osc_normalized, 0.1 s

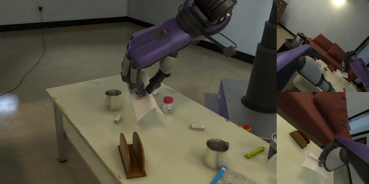R 630 -545 165, -39 -17 -91, 45 -89 -2, 0, tips 26 69 217, 36 93 217, 7 95 219, -22 96 213, -48 99 191. L 575 58 277, -14 -96 -25, -98 17 -9, 168, tips 26 18 216, 37 -182 218, 7 -183 219, -22 -184 213, -49 -181 180. Camera 1414 -423 525, -89 -16 -43, -20 98 4

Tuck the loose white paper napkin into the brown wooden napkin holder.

[0.018, -0.088, -0.013, -0.034, 0.085, -0.006, 1.00, 0.000, 0.000, 0.000, 0.000, 0.000, 0.000, 0.000, 0.000, 0.000, 0.000, 0.000, 0.000, 0.000, 0.000, 0.000, 0.000, 0.000, 0.000, 0.000, 0.000, 0.000, -1.00, 0.000, 0.000, 0.000, 0.000, 0.000, 0.000, 0.000, 0.000, 0.000, 0.000, 0.000, 0.000, 0.000, 0.000, 0.000]
